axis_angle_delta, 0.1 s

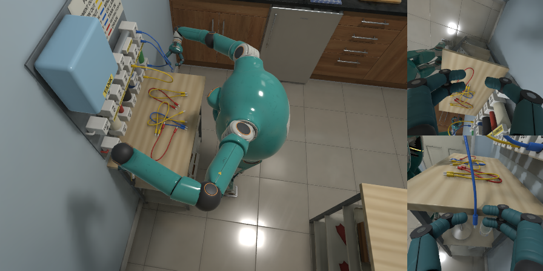R 471 -404 876, 1 93 -37, 99 5 15, 23, tips 0 -21 129, 12 20 131, -12 19 131. L 413 407 1131, 5 -17 -98, 97 25 0, 30, tips 0 25 129, 12 -23 130, -12 -23 131. Base. Camera 94 749 2109, 7 -48 -88, -99 -15 0

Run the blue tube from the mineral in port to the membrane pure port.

right position: 0.0 0.5 -0.8; rotation: -0.47 0.88 0.02 1.8; gripper: 2.1; thumb: 0.0 0.1 -0.1; index: 0.0 -0.1 -0.1; middle: 0.0 -0.1 0.0
left position: 0.0 0.0 0.0; gripper: 3.1; thumb: 0.0 0.0 0.1; index: 0.0 0.0 0.0; middle: 0.0 0.0 0.0
base: 0.0 0.0 0.0
